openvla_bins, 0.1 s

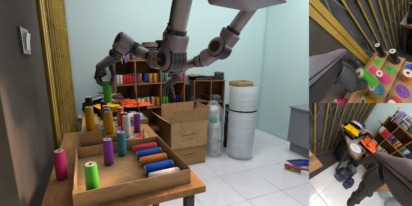R 99 -50 1383, 2 98 21, -55 -16 82, 96, tips 15 -12 123, 26 105 124, 5 106 125, -16 106 122, -40 102 103. L -243 -101 1023, 2 98 20, 99 0 -13, 31, tips 15 -23 124, 22 -69 126, 5 -69 125, -12 -42 56, -28 -40 50. Base. Camera 420, -2 -98 -20

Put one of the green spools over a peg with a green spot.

128 128 128 128 128 128 255 128 128 128 128 128 128 128 128 128 128 128 128 128 128 128 120 125 145 129 130 129 43 128 128 128 128 128 128 128 128 128 128 128 128 128 128 128 128 128 128
